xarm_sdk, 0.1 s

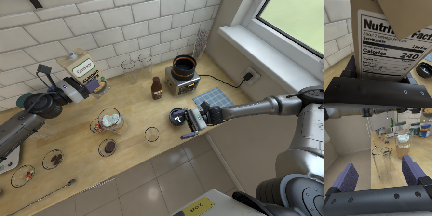R 322 -155 165, 10 99 6, 99 -10 0, 94. L 630 128 266, 52 -85 -14, -85 -52 0, 60. Camera 218 -25 620, 42 -18 -89, -40 -91 0
right.set_servo_cartesian([322.4, -154.7, 165.1, -1.3, -86.3, -94.5])
right.set_gripper_position(849)
left.set_servo_cartesian([630.4, 128.0, 265.9, -178.9, -82.0, -59.7])
left.set_gripper_position(538)

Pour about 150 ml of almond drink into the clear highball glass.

right.set_servo_cartesian([322.2, -154.9, 165.1, -2.0, -86.3, -93.9])
left.set_servo_cartesian([598.3, 123.2, 280.9, -178.9, -82.0, -64.2])
left.set_gripper_position(443)
